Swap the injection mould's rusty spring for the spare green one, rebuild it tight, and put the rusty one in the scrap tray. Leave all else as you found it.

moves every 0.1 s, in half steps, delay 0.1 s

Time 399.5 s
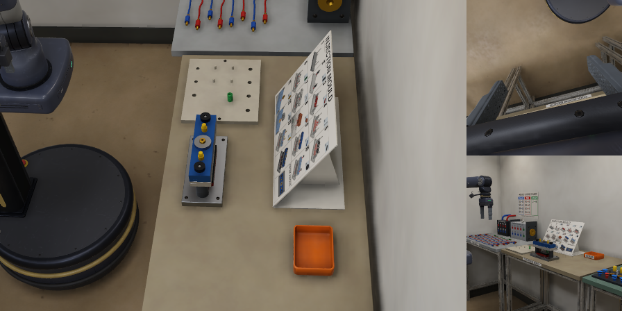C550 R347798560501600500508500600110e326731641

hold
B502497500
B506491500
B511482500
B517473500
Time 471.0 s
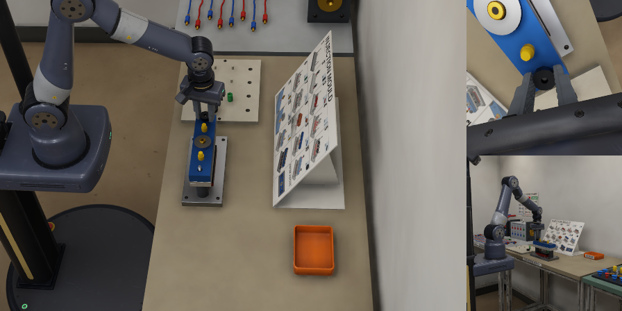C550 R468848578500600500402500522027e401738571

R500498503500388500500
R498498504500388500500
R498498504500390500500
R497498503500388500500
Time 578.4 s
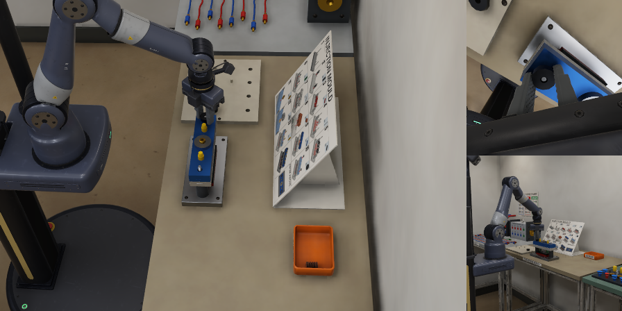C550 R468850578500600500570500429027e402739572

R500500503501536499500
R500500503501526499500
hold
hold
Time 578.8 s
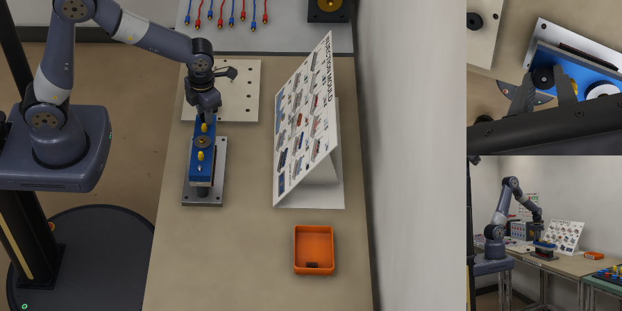C550 R468850578500600500557500418027e402739572

R500500500500500500500
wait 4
R499500499
hold
hold
R499500499500500500510
R499500499500500500508
hold
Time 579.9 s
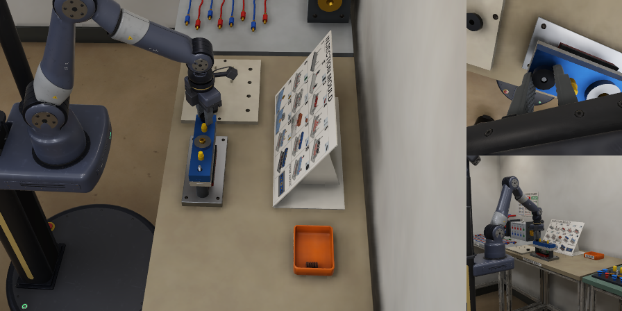C550 R468850578500600500557500418028e402739572

hold
hold
R500482500
R500458503501498499500
R502446517501470499500
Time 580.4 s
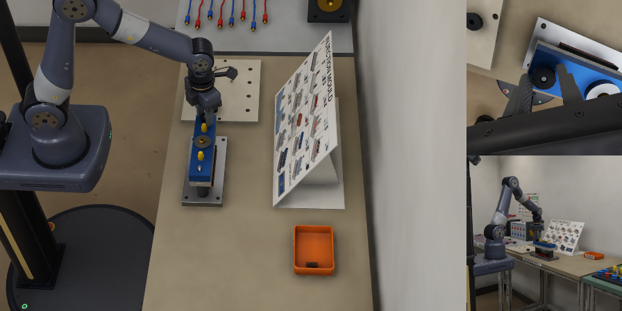C550 R468847578500600500557500418035e400738571

R502450538500428500509
R505466563499402501500
R507486582499396501500
R508504590500394500500
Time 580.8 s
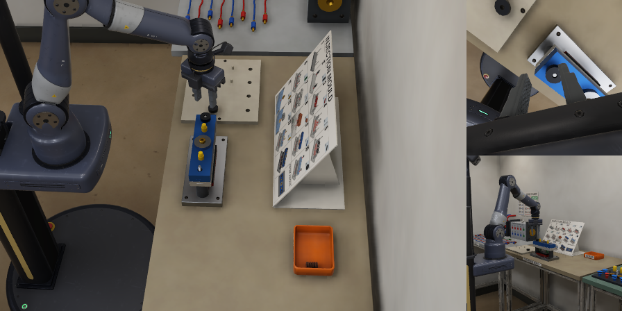C550 R469838586500600500588500452044e397737574

R509516584501392501500
R506528570501392501500
R506542557501394501500
R504556543501394499500
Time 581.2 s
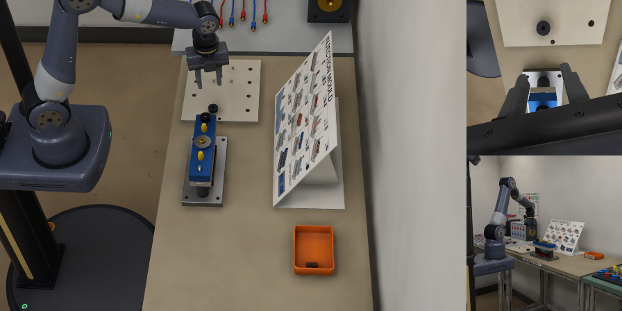C550 R471843606500600500592500540044e404741582

R501568528501394499500
R499580517500396500500
R500588506501398501500
R500582500501420501500
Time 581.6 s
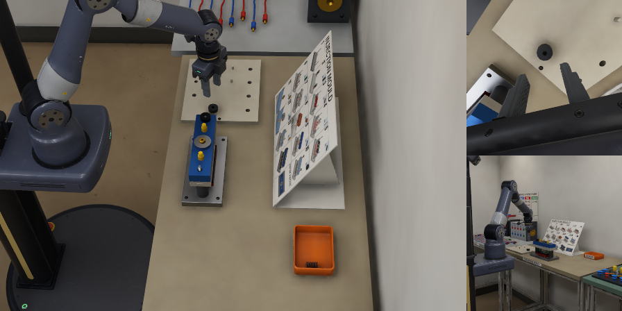C550 R471859612500600500536500593044e413747588

R499564499500456500500
R496538498501482499500
R497514497501494499500
hold
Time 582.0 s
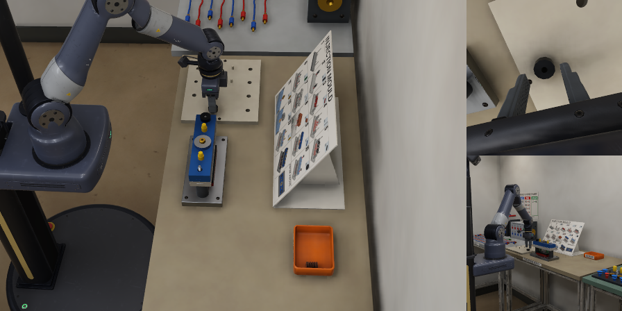C550 R472871612500600500506500600044e418751589

R499498499
R499498499500500500494
R497504500
R494512503
R494518503
